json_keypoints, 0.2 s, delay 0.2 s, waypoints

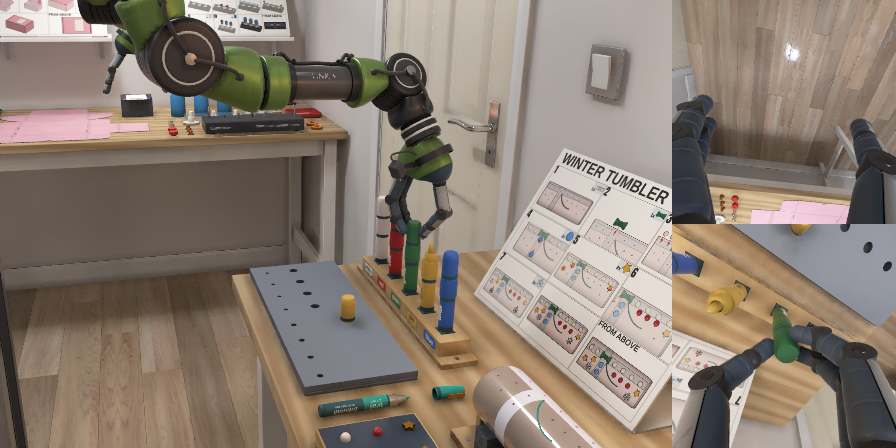R 590 -215 136, -4 9 -100, -53 84 10, 13, tips 0 -16 144, 12 14 146, -12 15 146. L 254 741 238, 0 0 -100, -100 0 0, 126, tips 0 75 145, 12 -74 147, -12 -74 147. Base. Camera 72 -1178 519, 34 88 -33, 93 -36 2
{"right": {"points": [594.7, -225.6, 255.8, 598.5, -228.9, 134.7, 580.9, -200.8, 138.0], "thumb": [0.0, -15.9, 144.2], "index": [11.5, 14.3, 145.6], "middle": [-11.5, 14.7, 146.1]}, "left": {"points": [254.2, 741.1, 358.0, 180.9, 740.9, 238.2, 327.0, 740.9, 237.9], "thumb": [0.0, 75.2, 145.4], "index": [11.5, -74.1, 146.5], "middle": [-11.5, -74.1, 146.5]}, "base": [0.0, 0.0, 0.000]}

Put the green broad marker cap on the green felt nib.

{"right": {"points": [593.2, -225.4, 260.7, 593.5, -223.1, 140.3, 582.9, -206.3, 142.2], "thumb": [0.0, -0.1, 137.3], "index": [11.5, 2.2, 140.8], "middle": [-11.5, 1.0, 139.9]}, "left": {"points": [253.6, 740.9, 358.0, 180.5, 740.7, 238.1, 326.6, 740.8, 237.9]}, "base": [0.6, 0.1, 0.000]}
